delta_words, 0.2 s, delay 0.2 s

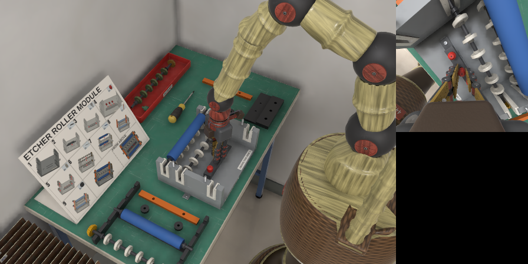R 71 1172 893, 0 100 0, -52 0 85, 19. Base. Camera 1232, 0 76 65, 100 0 0

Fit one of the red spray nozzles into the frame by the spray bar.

R right 1 down 7 near 1 close 9 B500500500
